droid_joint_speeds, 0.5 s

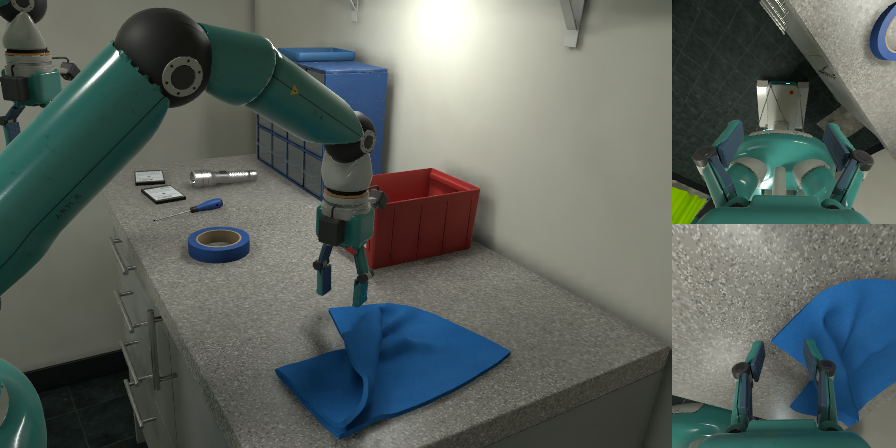R joints 35 24 86 -19 60 -12, 425 -521 42, 0 0 -100, -27 -96 0, 50. L joints -37 30 83 -16 80 42, 439 -3 192, 0 0 -100, 0 -100 0, 96. Torso joints 537. Camera -321 -706 454, 90 24 -37, 27 -96 4

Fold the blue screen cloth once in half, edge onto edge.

[0.05, 0.06, 0.05, 0.01, -0.12, -0.04, 0.74, 0.00, 0.00, 0.00, 0.00, 0.00, 0.00, 0.00, 0.000]
